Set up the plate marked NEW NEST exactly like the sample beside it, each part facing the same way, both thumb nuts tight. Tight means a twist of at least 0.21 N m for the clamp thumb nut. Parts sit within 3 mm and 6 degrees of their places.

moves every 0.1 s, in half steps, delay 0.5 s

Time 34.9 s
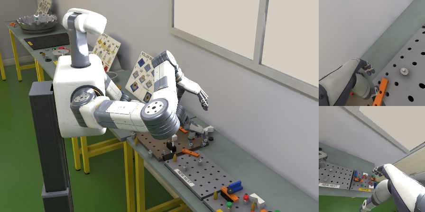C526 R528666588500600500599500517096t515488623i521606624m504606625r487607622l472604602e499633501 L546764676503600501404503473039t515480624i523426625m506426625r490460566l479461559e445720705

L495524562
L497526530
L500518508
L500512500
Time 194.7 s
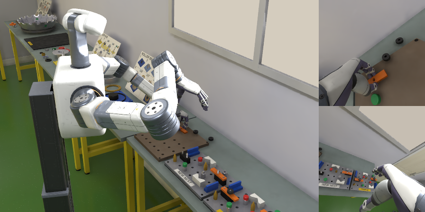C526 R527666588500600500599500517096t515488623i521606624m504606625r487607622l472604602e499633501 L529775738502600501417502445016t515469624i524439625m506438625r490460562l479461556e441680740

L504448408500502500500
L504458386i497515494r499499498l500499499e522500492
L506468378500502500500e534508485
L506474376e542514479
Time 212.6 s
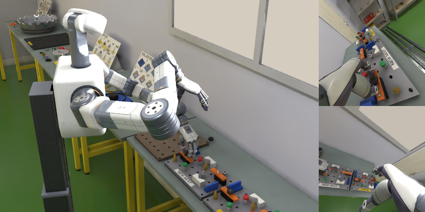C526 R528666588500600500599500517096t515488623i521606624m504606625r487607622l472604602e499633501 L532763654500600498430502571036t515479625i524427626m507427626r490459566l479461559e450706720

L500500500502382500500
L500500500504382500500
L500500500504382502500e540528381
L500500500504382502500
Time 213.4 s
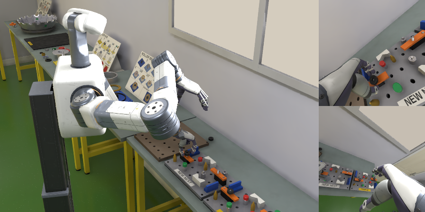C526 R527666588500600500599500517096t515488623i521606624m504606625r487607622l472604602e499633501 L532763654501600500423501436036t515479625i524427626m507427626r490459566l479461559e444729686

Lt500495500i500506500m500506500
L500500502502500500500t500495500i500506500m500506500
Lt500498500i500504500m500503500
Lt500495498i499502499m500502498r500500499
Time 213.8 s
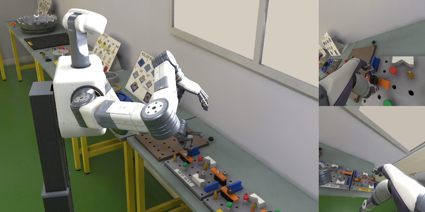C526 R528666588500600500599500517096t515488623i521606624m504606625r487607622l472604602e500633501 L532763655501600500478500402033t515477625i524429626m507429626r490459566l479461559e451729670

Lt501488496i499504498m499504497r500500497l500500498
Lt501484495i499506498m499506497l501500497
L500500500500502500500r500500497
L500500502500532500500i499507498m500507498r500500497l501499498e487506538
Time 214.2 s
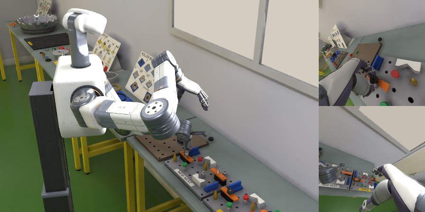C526 R527666588500600500599500517096t515488623i521606624m504606625r487607622l472604602e499633501 L532763655500600502488502401023t515473625i524436626m507435626r490459566l479461559e455727665

L500500502500578500500t502487497l500500498
L500500502500612500500r500500497l500500498
L498500502498626500500e447494633
L500500502498628500500r500500497l500499498
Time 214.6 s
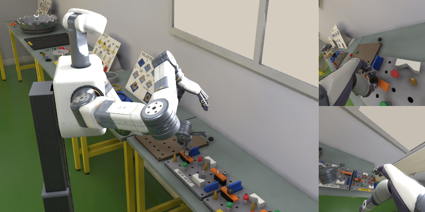C526 R528666588500600500599500517096t515488623i521606624m504606625r487607622l472604602e499633501 L532763654500600502487502401021t515471624i524435625m506435625r490459563l479461557e455727665

L500500500498628500500
L502500500498628500500e479446634
L502500500498626500500t499486496m500505498r499499498l500499498
L500500500498620500500
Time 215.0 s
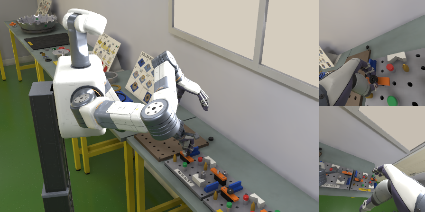C526 R528666588500600500599500517096t515488623i521606624m504606625r487607622l472604602e499633501 L532763654501600502441502419020t516471624i524436625m506436625r491460560l479460555e450729677

L500500498496616500500
L502500498496610500500r500498499
L502500500496602500500
L502500500498594500500e556438523
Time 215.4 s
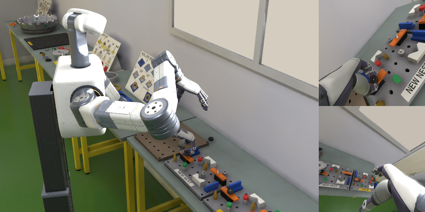C526 R527666588500600500599500517096t515488623i521606624m504606625r487607622l472604602e499633501 L532763654501600501400501500020t516471624i524436625m506436625r490459558l479459553e443719708

L502500500498594500500
L502500498498598500500
L502500498498604500500
L502500498498614500500
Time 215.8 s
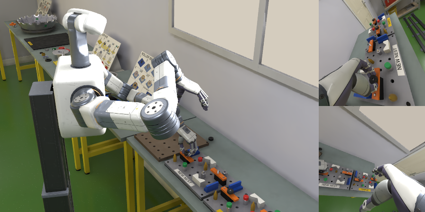C526 R527666588500600500599500517096t515488623i521606624m504606625r487607622l472604602e499633501 L531763654501600500426501567020t515471624i524436625m506436625r490457556l478458551e450705721

L502500498498622502500
L500500496500626502500
L500498496500612502500t500491498i499504499m500504499
L500498496500568502500t500498500i500501500m500501500
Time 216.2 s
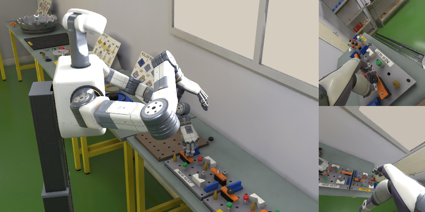C526 R527666588500600500599500517096t515488623i521606624m504606625r487607622l472604602e499633501 L532763655501600499480501598020t515471624i524436625m506436625r490457556l478458551e461699719

L500498496500524502500t500501500i500498500m500498500
L498500498502494500500t499503500i500497500m500496500
L498500500502472500500t499506500i500494500m500493500r500500501l500500501e486502524
L498502500502436500500t498506499i500494500m500494500r500502504
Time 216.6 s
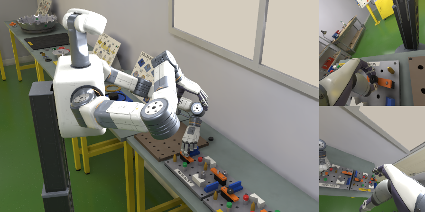C526 R528666588500600500599500517096t515488623i521606624m504606625r487607622l472604602e500633501 L532763655500600498555502584020t516471624i524436625m506436625r490457556l478458551e477696704

L498502502500400502500r500501503l501502505
L498502502500382500500t499501500r500502506l500501503
L498500504498380500500i499499500m500499500l501503504e412512578
L498498500498388498500r500500504l501502503e421510560
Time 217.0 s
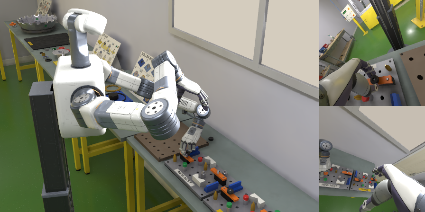C526 R528666588500600500599500517096t515488623i521606624m504606625r487607622l472604602e499633501 L532763654500600499559501581028t516475625i524432625m506432625r490457556l478458551e478695702

L498500500500396500500r500500502
L500500498500404500500r500500502
L500500498500406498500r500500502l500499501e450526513
L500500498500408498500
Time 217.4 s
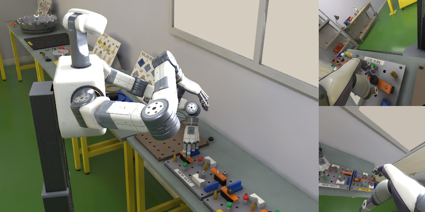C526 R528666588500600500599500517096t515488623i521606624m504606625r487607622l472604602e499633501 L532764654500600499502501600036t515479624i524428625m506428625r490459562l478460555e468698713

L500500498500402498500l500499501
L502498500500394498500
L502500500502384498500l500500501
L502500500502378500500
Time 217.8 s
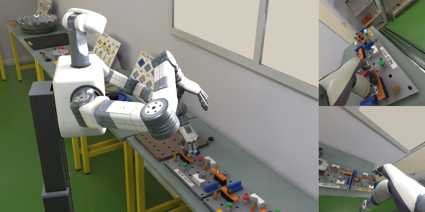C526 R528666588500600500599500517096t515488623i521606624m504606625r487607622l472604602e499633501 L532763655500600499439501579036t515479624i523428625m506428625r490460565l479462558e455700722

L502500500502376500500
L500500500502374500500
L500500500504374500500e531546367
L498500500504376502500
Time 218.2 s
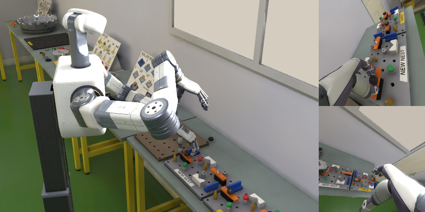C526 R527666588500600500599500517096t515488623i521606624m504606625r487607622l472604602e499633501 L532763654501600499401501517036t515479624i523428625m506428625r490459566l479461559e445714715

L500500500504374502500
L498500500502376504500t500497500i500502500m500502500e557496371
L498500498502410502500t500495500i500505500m500505500
Lt500495500
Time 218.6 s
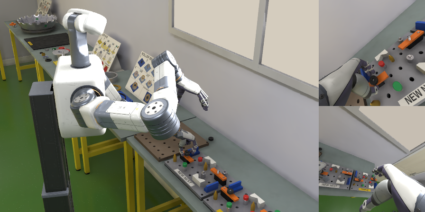C526 R528666588500600500599500517096t515488623i521606624m504606625r487607622l472604602e499633501 L532763654502600499420501440036t515479624i523428625m506428625r490459566l479461560e446726692

L496502500502490502500t500495500i500505500m500505500
Lt500496500i500505500m500505500
L498500500t500496500i500505500m500505500
Lt500501500i501500500m500505500
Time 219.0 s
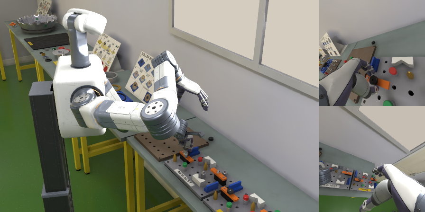C526 R528666588500600500599500517096t515488623i521606624m504606625r487607622l472604602e500633501 L532763655501600500478501402034t515477624i523429625m506429625r490459566l479461560e453728674

Lt500497499i500501499m500501499
Lt500491498i499504499m500503499r500500499l500500499
Lt501487497i499506499m500504498r500500497l501500497
Lt501489497
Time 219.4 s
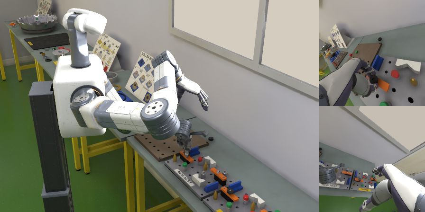C526 R527666588500600500599500517096t515488623i521606624m504606625r487607622l472604602e499633501 L532763655501600501488501401023t515473625i524435626m506435625r490459566l479461560e456726668

L498500498m500506497r500500497l501499497
Li499506498r500500497l501500497
Lt500489497m500506498l500500498
L500500500r500500497l500500498
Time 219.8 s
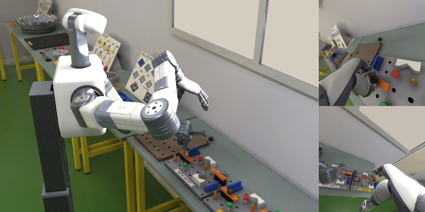C526 R528666588500600500599500517096t515488623i521606624m504606625r487607622l472604602e499633501 L532763654500600501487501401021t515471624i524435625m506436626r490459565l479461558e456726668

Ll500500498
L500500500500514500500t501488497r500499497l500499498
L500500500500554500500l500499498
L500502500500596500500i499507498r499499498
L500502500500620500500m500507497r499499498l500499499e452498627
L500502500500626500500
